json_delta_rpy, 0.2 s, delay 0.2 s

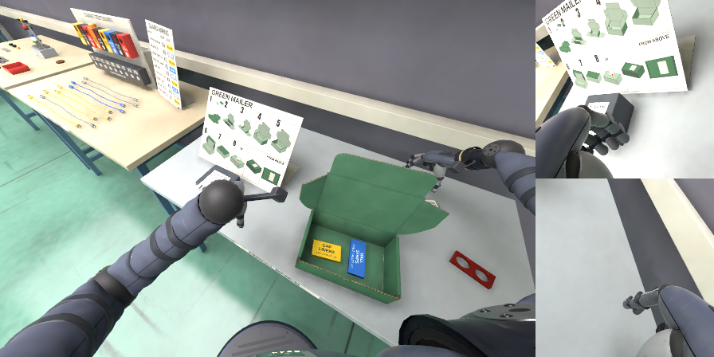R 507 -628 97, 3 -4 -100, 99 16 2, 96, tips 15 -12 123, 24 104 125, 6 106 125, -10 40 66, -21 39 60. L 439 8 154, 0 0 -100, -100 3 0, 62, tips 15 -8 124, 21 -85 126, 4 -85 125, -13 -86 122, -28 -88 109. Base. Head -10 48. Camera 128 -14 624, 66 -12 -74, -17 -98 0

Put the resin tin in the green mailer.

{"right": {"position": {"x": -16.6, "y": -12.1, "z": -7.6}, "rotation": {"roll": 0.6, "pitch": 0.7, "yaw": -0.9}}}
